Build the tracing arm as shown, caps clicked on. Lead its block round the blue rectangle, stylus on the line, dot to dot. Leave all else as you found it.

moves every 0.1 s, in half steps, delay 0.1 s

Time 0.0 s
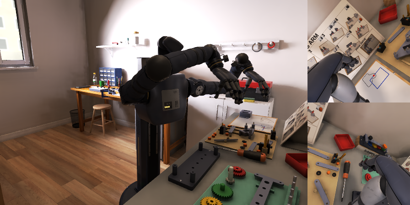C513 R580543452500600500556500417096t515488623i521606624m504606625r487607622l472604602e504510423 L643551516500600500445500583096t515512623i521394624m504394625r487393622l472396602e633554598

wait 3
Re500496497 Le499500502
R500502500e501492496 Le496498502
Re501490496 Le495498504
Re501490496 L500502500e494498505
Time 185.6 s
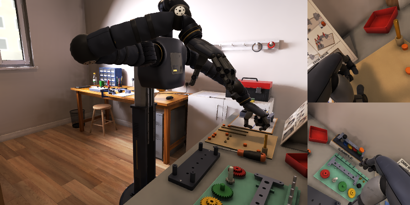C513 R543520394500600500580500441096t515488623i521606624m504606625r487607622l472604602e445495410 L618587460501600495420504560015t517474606i517432608m506456574r490460566l479461559e624541555

L427528434
L442524448502500497500e461512432
L460520464
L475514476501500498500
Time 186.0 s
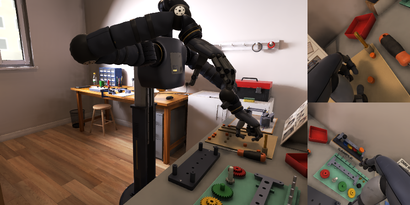C513 R542520394500600500580500441096t515488623i521606624m504606625r487607622l472604602e445494410 L605593448503600498420504560015t517474606i517432608m506456574r490460566l479461559e616544539

L487510490
hold
hold
hold
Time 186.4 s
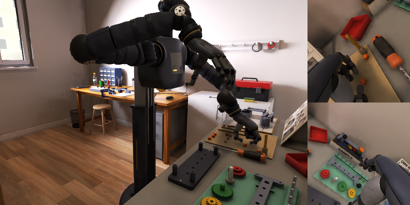C513 R543520394500600500580500441096t515488623i521606624m504606625r487607622l472604602e445494410 L603594447503600498420504560015t517474606i517432608m506456574r490460566l479461559e614545537

hold
L499510502
L498518503
L499520502
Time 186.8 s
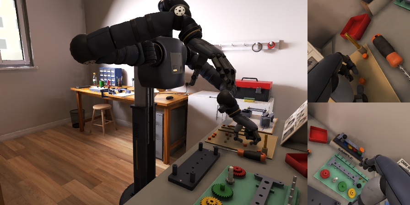C513 R542520394500600500580500441096t515488623i521606624m504606625r487607622l472604602e445494410 L603596447503600498420504560015t517474606i517432608m506456574r490460566l479461559e614546538

L497516500
L497508500
hold
hold
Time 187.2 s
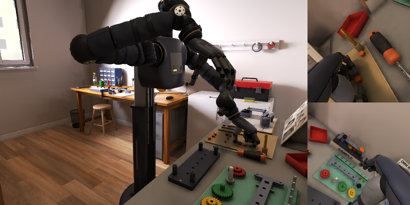C513 R542520394500600500580500441096t515488623i521606624m504606625r487607622l472604602e445494410 L603598447503600498420504560015t517474606i517432608m506456574r490460566l479461559e613547538

Lt501496501i501505500
hold
Li501506499
L500500500t500497500i500506500
hold
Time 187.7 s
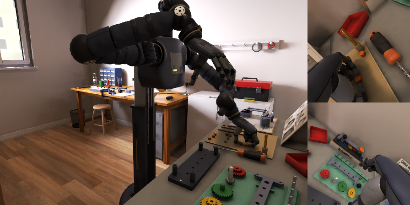C513 R542520394500600500580500441096t515488623i521606624m504606625r487607622l472604602e445494410 L603598447503600498420504560007t518470607i518438608m506456574r490460566l479461559e613547538

Li501505500
Lt500498500i501506500
Lt500500499i500502499
Lt500498498i500503498m500500497r500500497l500500498
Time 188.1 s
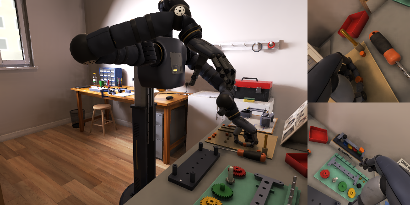C513 R543520394500600500580500441096t515488623i521606624m504606625r487607622l472604602e445494410 L603598447503600498420504560005t517469607i519442609m506456574r490460566l479461559e613547538

Lt501496497i501503497l501500497
Lt501495498i501505498m500500497
Li501505498m500500497r500500497l501499498
Lt500497499m500500497l500500498
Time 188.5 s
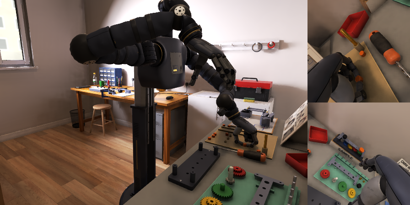C513 R543520394500600500580500441096t515488623i521606624m504606625r487607622l472604602e445494410 L603598447503600498420504560003t518467606i519442608m507456571r490460563l479461556e613547538

Lm500500497r500500497l500500498
Li501506497m500500497r500500497l500500498
hold
Lm500500497r500499497l500499498
L500494500
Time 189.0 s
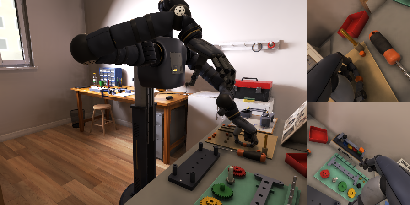C513 R543520394500600500580500441096t515488623i521606624m504606625r487607622l472604602e445494410 L603598447503600498420504560003t518467606i519442608m507456567r490460559l479460554e613547538

L498482499m500500497l500499498
L504470508m500499498r499499498
L512464530
L529464558e541484552
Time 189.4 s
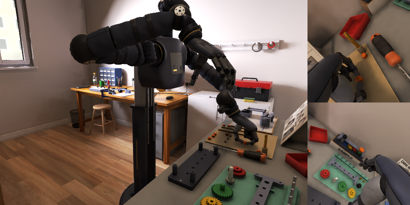C513 R542520394500600500580500441096t515488623i521606624m504606625r487607622l472604602e445494410 L603593449503600498420504560003t518467606i518442608m507456564r490459557l478459551e615545540

L547466584r500499500e550480579
L557468599e549478601
L558470605m500500499l500499500e543474611
L557470609r500499499e535468618
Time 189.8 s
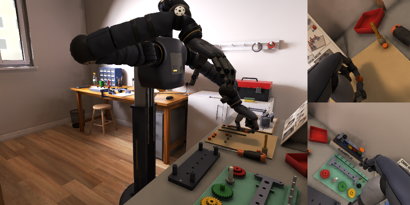C513 R543520394500600500581500441096t515488623i521606624m504606625r487607622l472604602e445495410 L612587464504600497420504560003t518467606i518442608m507455563r490458557l478459551e623542555

L560470612502500501500e528460625
L560472612e517454629
L559474611e505448628
L557478609i501505498e494444626
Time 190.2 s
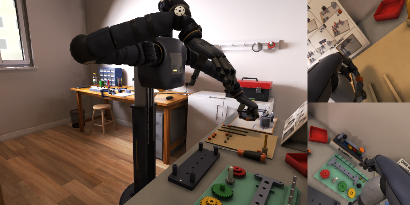C513 R543520394500600500580500441096t515488623i521606624m504606625r487607622l472604602e445495410 L625580489503600498420504560003t518467606i518442608m507455563r490457556l478458551e629533582

L559482611t499499499i500504498m500500502r500500501l501501501e481438627
L557486612t499500499m500500503r500501502l501501502e469432622
L559490614m500501504r500501503e458428617
L559492614r500501503l500501502e451424603
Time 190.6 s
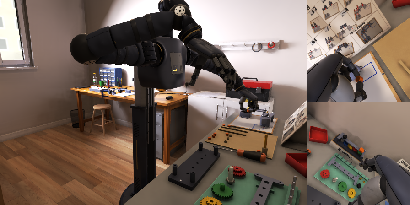C513 R543520394500600500580500441096t515488623i521606624m504606625r487607622l472604602e445495410 L639576517503600498420504560004t518467606i518442608m507455565r490458557l479459552e622516616

L558492615
L557492612
L560494606
L559496601
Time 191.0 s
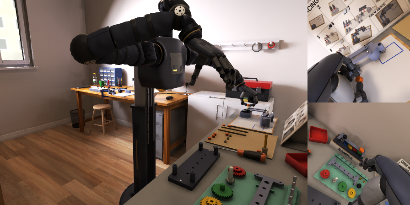C513 R543520394500600500580500441096t515488623i521606624m504606625r487607622l472604602e445495410 L651574542503600498420503560004t517468606i518442608m507456567r490458560l478460554e610500634

L553500591t501498499i501504498m500500501
L541506574t501497499m500499500r500500499
L525518552i501505498m500499499l501500499
L512524530m500499498r500499498l500499499
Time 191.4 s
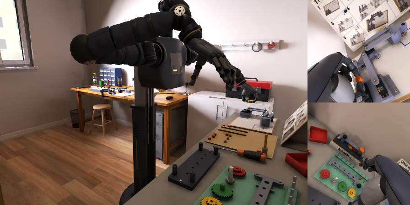C513 R543520394500600500580500441096t515488623i521606624m504606625r487607622l472604602e445495410 L661574559503600498420503560003t518467606i518442608m507456567r490458560l478460554e604493638

L505524514m500500498l500499498
L500518503
Lt499499499i500503498m500501500l501500500
Lm500500502r500501501l501501502
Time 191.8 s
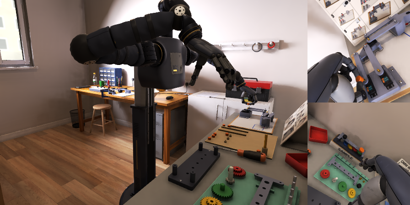C513 R543520394500600500580500441096t515488623i521606624m504606625r487607622l472604602e445495410 L663579563503600498420503560003t518467607i518442608m507456565r490458558l478459552e604494638

Lr500501502
Lm500500502
L503502500
L507504498497500500500
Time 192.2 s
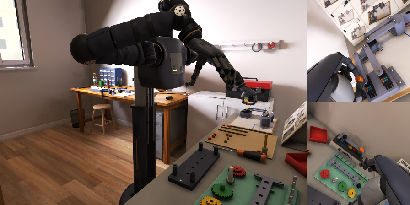C513 R543520394500600500580500441096t515488623i521606624m504606625r487607622l472604602e445495410 L663579563503600498420503560003t518467606i518442608m507456567r490459560l479460554e604494638

L507506498
hold
hold
hold
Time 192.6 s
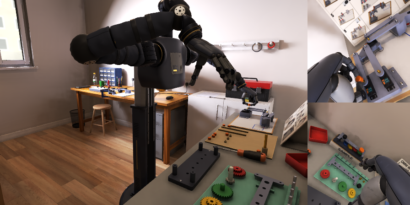C513 R543520394500600500580500441096t515488623i521606624m504606625r487607622l472604602e445495410 L664580563503600497420504560003t518467606i518442608m507456567r490459560l479460554e604494638

L498502499
L500506497
L501510498
L502512501
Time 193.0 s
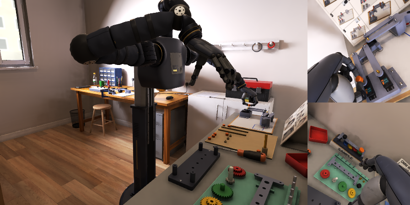C513 R543520394500600500580500441096t515488623i521606624m504606625r487607622l472604602e445495410 L664581563503600497420504560003t518467606i518442608m507456567r490459560l479460554e605495637

L499510502
hold
hold
hold
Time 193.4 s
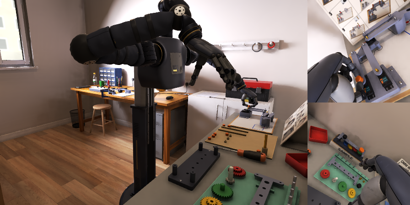C513 R543520394500600500580500441096t515488623i521606624m504606625r487607622l472604602e445495410 L664583563503600497420504560003t518467606i518442608m507456567r490459560l479460554e605495637

Li500502500
Lt501500500i500501500
Lt500502500i500499500
Lt500504501i500497499
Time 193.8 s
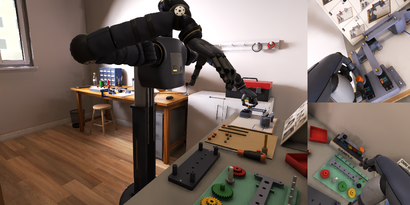C513 R543520394500600500580500441096t515488623i521606624m504606625r487607622l472604602e445495410 L663583563503600497420504560004t518467607i518441609m507456567r490459560l479460554e605495637

Lt499504500i499496499
Lt499507501i499491500m500500502r500500502l500500501
Lt499504500i499493500m500500504l500501502
L502500501m500500505l500502503
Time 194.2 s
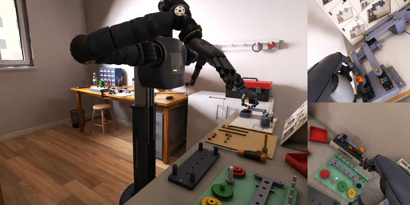C513 R543520394500600500580500441096t515488623i521606624m504606625r487607622l472604602e445495410 L664583563503600497420504560015t517475607i517433608m507456569r490459561l479460555e605495637

Lm500500504r500500502
L500500500m500500503l500501502
Lr500500502
L500498497r499500502l501500502
L500490497
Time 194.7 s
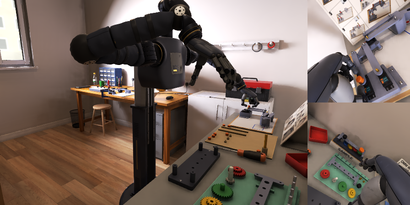C513 R543520394500600500580500441096t515488623i521606624m504606625r487607622l472604602e445495410 L664583563503600497420504560016t517475607i517432608m507456573r490459563l478462558e605495637

L500474500r500500502l500499501
L510472493r500501501l500499501
L524484478
L524500475503500500500r500501501
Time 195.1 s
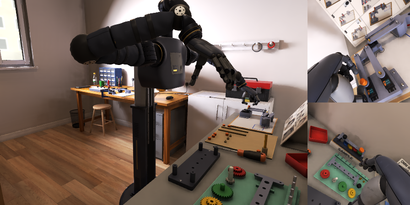C513 R542520394500600500580500441096t515488623i521606624m504606625r487607622l472604602e445495410 L665579562503600497420504560016t517475607i517432608m507456574r490459565l479461559e605494638

L511512489
L500518497
L496516502
L495516504t501500500
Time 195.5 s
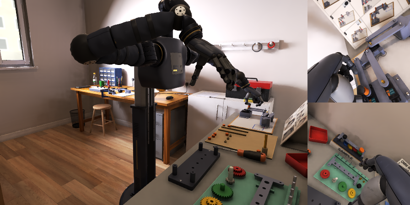C513 R543520394500600500580500441096t515488623i521606624m504606625r487607622l472604602e445495410 L668580559503600498420503560015t516474606i517432608m507456574r490460566l479461560e608498635

L496520502
L498520503t502502502
hold
L499516502t503503504
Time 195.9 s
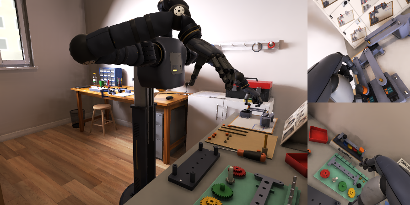C513 R542520394500600500581500441096t515488623i521606624m504606625r487607622l472604602e445494410 L667581559503600498420504560013t515472603i517432608m507456574r490460566l479461560e608498635

hold
Lt504504505
L499508502
L497492500t504505505
L485480486499496502500t504506505
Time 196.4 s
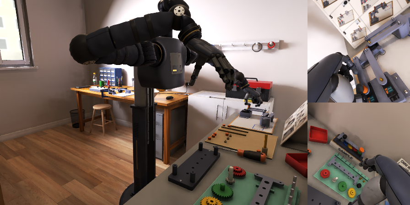C513 R542520394500600500580500441096t515488623i521606624m504606625r487607622l472604602e445495410 L667580559502600499420503560014t518474607i517432608m507456574r490460566l479461560e607498636

L465472463498488499500
L444476439500480500500t498499499
L423488416500474500500
L415496404500472500500t497497498
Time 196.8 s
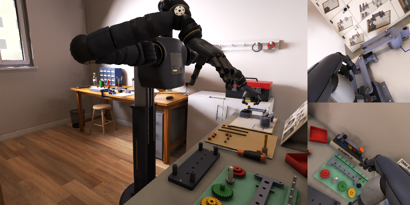C513 R542520394500600500580500441096t515488623i521606624m504606625r487607622l472604602e445495410 L655576547503600498413503548017t518476608i517432608m507456574r490460566l479461560e611501633

L416498403500470500500t499498499e559572427
L414504406500470500500t500499499e562584404
L409510405501470498500e558596378
L406518405502470501500e545604356
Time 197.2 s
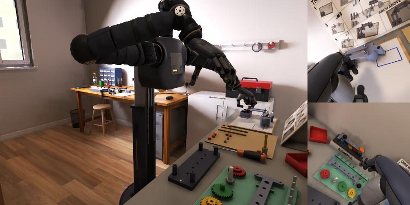C513 R543520394500600500580500441096t515488623i521606624m504606625r487607622l472604602e445495410 L639576528503600498405504530015t517474607i517432608m507456574r490460566l479461560e620514620

L410524403502470501500e526604341
L420528413502472501500e505592350
L434524429502478501500e489570376
L441524439502482501500e489542390
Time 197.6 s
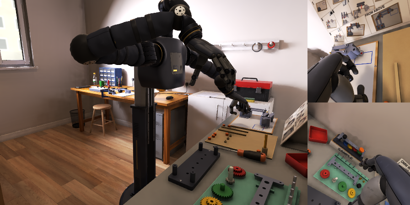C513 R543520393500600500580500441096t515488623i521606624m504606625r487607622l472604602e445495410 L620581508503600499400503509015t517474607i517432608m507456574r490460566l479461560e627536588

L438526437500480500500e514482370
L432528425500476500500e522436337
L432530418503474500500e498438332
L435530420502476501500e470468358
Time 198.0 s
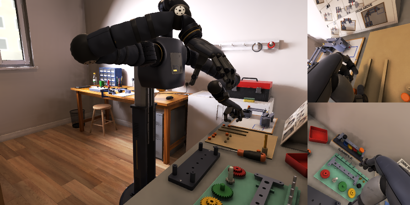C513 R543520394500600500580500441096t515488623i521606624m504606625r487607622l472604602e445494410 L604588490504600500401504489015t517474607i517432608m507456574r490460566l479461560e627532548

L443526433500480500500e459494396
L457520454499486502500e462504431
L474514472499490502500e474506462
L490508487
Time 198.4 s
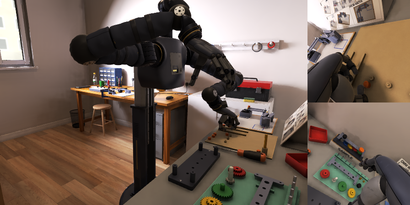C513 R542520394500600500580500441096t515488623i521606624m504606625r487607622l472604602e445494410 L595593479504600501403504477015t517474607i517432608m507456574r490460566l479461560e620531531

hold
hold
hold
L497512500
L493524500
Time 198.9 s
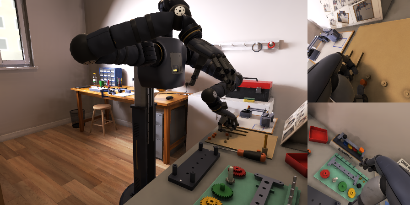C513 R543520394500600500580500441096t515488623i521606624m504606625r487607622l472604602e445494410 L595593478503600501403503477015t517474607i517432608m507456574r490460566l479461560e619532531

L493524500
L497518500
L500510500
hold
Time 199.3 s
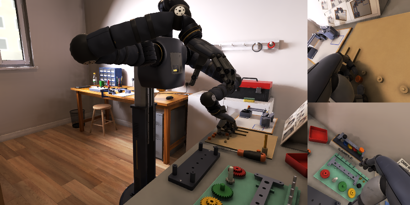C513 R542520394500600500580500441096t515488623i521606624m504606625r487607622l472604602e445494410 L593598478503600501403503477015t517474607i517432608m507456574r490460566l479461560e618534531

hold
Lt500496500i501504500
Lt500495500i501505500
Li501505500
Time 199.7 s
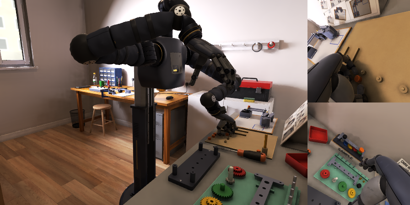C513 R542520394500600500580500441096t515488623i521606624m504606625r487607622l472604602e445494410 L593598478503600501403503477011t517472607i518435608m507456574r490460566l479461560e618534531

Li500505500
Lt500498500i500505500
Li500505500
Lt500497500i501505500
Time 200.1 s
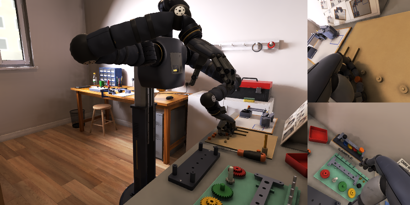C513 R543520394500600500580500441096t515488623i521606624m504606625r487607622l472604602e445494410 L593598478503600501403503477005t517469607i518441608m507456574r490460566l479461560e618534531

Lt500500499i500501500
Lt500499498i500502498r500500499l500500499
Lt501496498i501504497m500500497r500500497l500500497
Lt501496498l501500497
